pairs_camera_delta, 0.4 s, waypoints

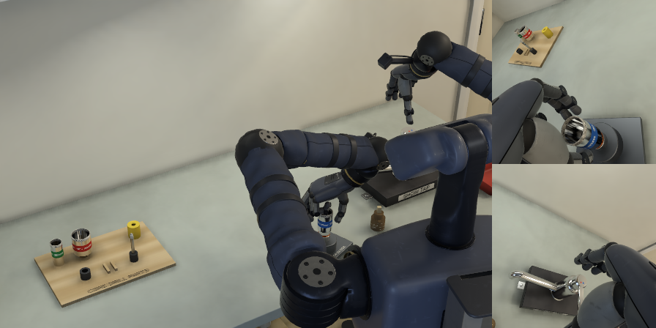R 360 -132 1915, 1 84 54, -23 -53 82, 96, tips 15 -12 123, 21 106 124, 4 106 125, -13 107 122, -28 104 102. L 182 121 1902, 0 83 56, 99 10 -14, 46, tips 15 -16 124, 24 -77 125, 6 -77 125, -10 -40 66, -21 -39 60. Camera 2101, -1 -84 -54

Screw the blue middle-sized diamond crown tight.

R: position x=+0 y=+0 z=+0 thumb thumb_x=+0 thumb_y=+0 thumb_z=+0 | L: position x=+1 y=+0 z=+1 rotation rx=+0.0 ry=+3.2 rz=+2.1 grip=-22 thumb thumb_x=+0 thumb_y=-8 thumb_z=+0 index index_x=+0 index_y=+10 index_z=+0 middle middle_x=+0 middle_y=+10 middle_z=+0 ring ring_x=+0 ring_y=+0 ring_z=+0 little little_x=+0 little_y=+0 little_z=+0
